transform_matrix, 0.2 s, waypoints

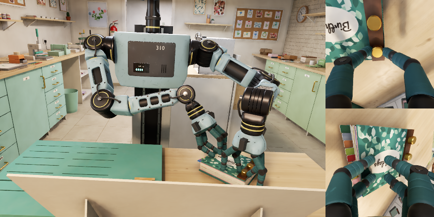R 390 248 59, 39 51 -77, 46 61 64, 14, tips 19 -15 131, 19 15 131, -19 15 131, -19 -15 131. L 513 294 57, 0 0 -100, 72 69 0, 13, tips 17 10 133, 19 -19 135, -19 -56 131, -19 56 131. Base. Camera 1062 39 441, -94 2 -33, 0 100 4
right matrix: -0.796 0.464 0.389 0.390 0.605 0.609 0.513 0.248 0.001 0.644 -0.765 0.059; gripper: 0.014; thumb: 0.019 -0.015 0.131; index: 0.019 0.015 0.131; middle: -0.019 0.015 0.131; ring: -0.019 -0.015 0.131
left matrix: -0.693 0.721 0.001 0.513 0.721 0.693 0.002 0.294 0.001 0.001 -1.000 0.057; gripper: 0.013; thumb: 0.017 0.010 0.133; index: 0.019 -0.019 0.135; middle: -0.019 -0.056 0.131; ring: -0.019 0.056 0.131
base: 0.000 0.000 0.000

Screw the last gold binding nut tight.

right matrix: -0.792 0.470 0.391 0.392 0.611 0.610 0.504 0.247 -0.002 0.638 -0.770 0.048; gripper: 0.028; thumb: 0.019 -0.028 0.135; middle: -0.019 0.014 0.131; ring: -0.019 -0.036 0.134
left matrix: -0.685 0.729 0.001 0.513 0.729 0.685 0.000 0.293 -0.001 0.000 -1.000 0.056; gripper: 0.000; thumb: 0.020 -0.003 0.126; index: 0.019 -0.011 0.133; ring: -0.019 0.057 0.131
base: 0.000 0.001 0.000
